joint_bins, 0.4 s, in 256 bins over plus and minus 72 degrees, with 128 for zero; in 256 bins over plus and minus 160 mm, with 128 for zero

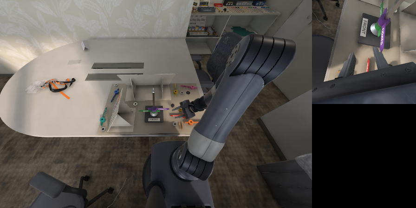R joints 25 36 119 52 53 -7, 357 17 145, 9 65 -75, 85 34 40, 43. Torso joints 505. Base. Head 0 56. Camera 12 153 778, 56 0 -83, 0 -100 0

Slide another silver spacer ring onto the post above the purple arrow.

134 131 132 136 129 139 110 128 128 128 128 128 128
